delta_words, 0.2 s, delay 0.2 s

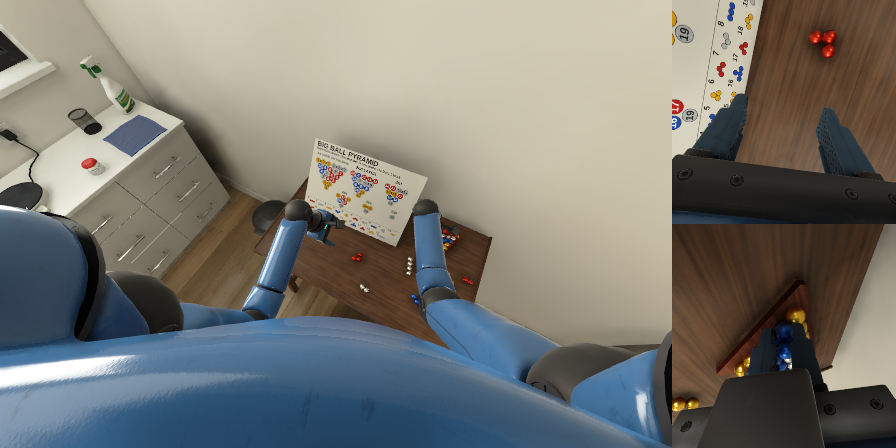R 381 855 422, 45 89 10, 36 -29 89, 17. L -5 784 383, 44 88 15, -36 32 -88, 68. Base. Head 9 62. Camera 903, 0 88 47, 100 0 0

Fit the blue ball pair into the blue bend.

R right 1 down 2 tipaway 0 open 15 L right 0 B500500500
